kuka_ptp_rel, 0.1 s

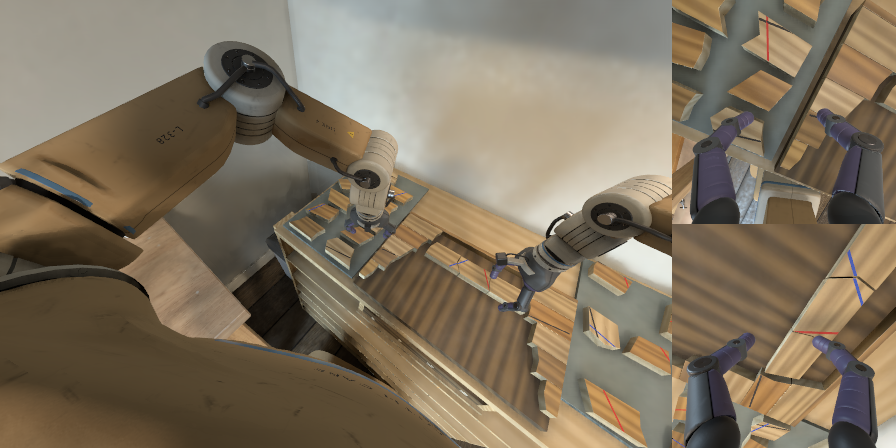R joints 90 20 -113 67 -67 13 124, 460 -234 71, -4 8 -100, 97 24 -3, 68, tips 0 -42 146, 0 42 146. L joints 98 4 -120 87 -59 -9 -83, 469 114 96, 31 2 -95, 23 -97 6, 75, tips 0 47 146, 0 -44 147. Torso joints 601. Base. Camera 87 32 605, 56 27 -78, 43 -90 0

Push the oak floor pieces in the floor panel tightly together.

R: PTP_REL {A1 0.38, A2 -1.05, A3 -0.89, A4 0.16, A5 -0.23, A6 1.89, A7 -5.37}
L: PTP_REL {A1 -0.32, A2 -0.76, A3 -0.53, A4 -0.67, A5 0.75, A6 -0.80, A7 -1.27}
L: GRIP(63.7)
L: SET_thumb({thumb_x 0.0, thumb_y 5.4, thumb_z 0.0})
L: SET_index({index_x 0.0, index_y -16.8, index_z 2.0})
